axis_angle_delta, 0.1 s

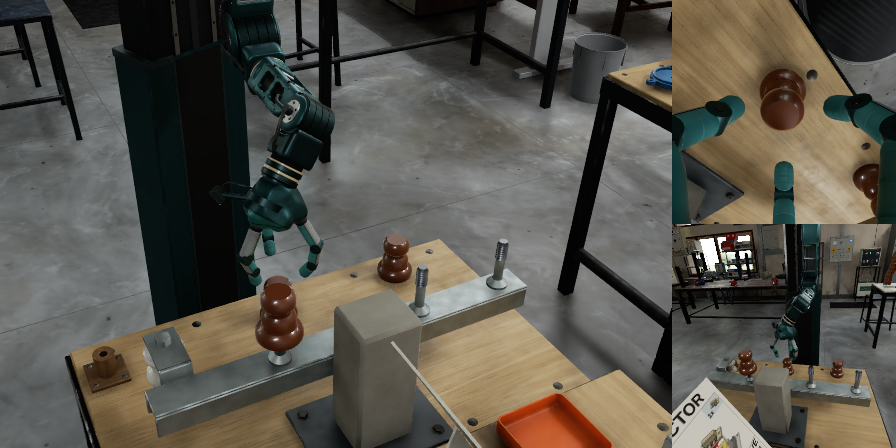R 334 -187 109, 0 0 -100, 0 100 0, 73, tips 0 -45 152, 39 22 152, -39 22 152. Base. Camera 1074 -874 878, -55 62 -56, 74 67 1

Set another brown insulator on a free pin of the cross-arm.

position: 0.0 0.0 -0.7; rotation: 0.07 -0.61 -0.79 0.3; gripper: 7.0; thumb: 0.0 0.2 0.0; index: -0.2 -0.1 0.0; middle: 0.2 -0.1 0.0
base: 0.0 0.0 0.0
